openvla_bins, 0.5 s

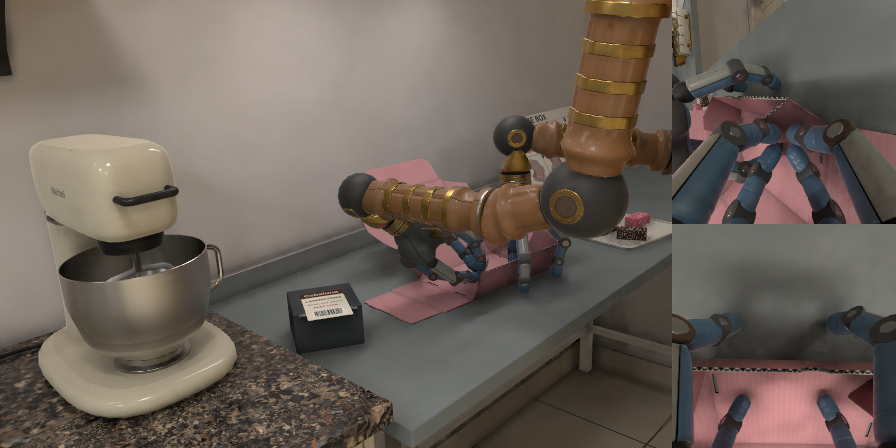R 379 99 1251, 10 96 25, -98 6 17, 130, tips 0 -75 179, 75 0 179, 0 74 179, -76 0 179. L 268 90 1196, 79 51 34, -7 63 -77, 16, tips 0 18 179, 18 0 179, 0 -18 179, -17 0 179. Base. Camera 1351, -8 -96 -27

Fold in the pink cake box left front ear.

128 128 128 128 128 128 171 128 128 128 128 128 128 128 129 128 129 129 128 120 129 127 135 120 129 21 128 128 128 128 128 128 128 128 128 128 128 128 128 128 128
